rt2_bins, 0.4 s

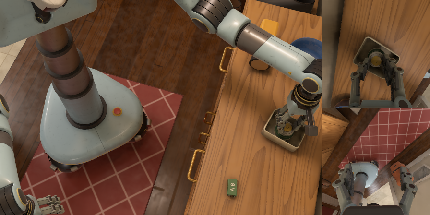R 512 -241 822, -2 0 -100, 0 -100 0, 104. L 615 500 872, 13 -9 -99, -50 -87 1, 33. Camera 787 -3 1847, -37 19 -91, 46 89 0

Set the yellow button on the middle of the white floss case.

0 128 128 128 128 128 128 0 128 128 135 128 127 128 163
